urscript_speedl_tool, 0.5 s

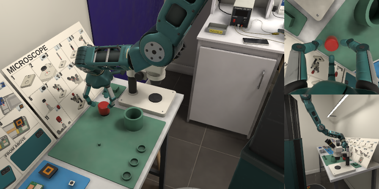R -160 612 719, 0 100 0, -19 0 -98, 56, tips 0 -36 152, 31 18 153, -31 18 153. Base. Camera 677, -1 63 78, 100 1 0

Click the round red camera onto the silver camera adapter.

speedl(in_tool([0.000, 0.002, 0.045, 0.00, -0.01, 0.00]), a=5)
rq_move(158)
set_thumb([0.000, 0.000, 0.000])
set_index([0.000, 0.000, 0.000])
set_middle([0.000, 0.000, 0.000])
set_base([0.000, 0.000, 0.000])
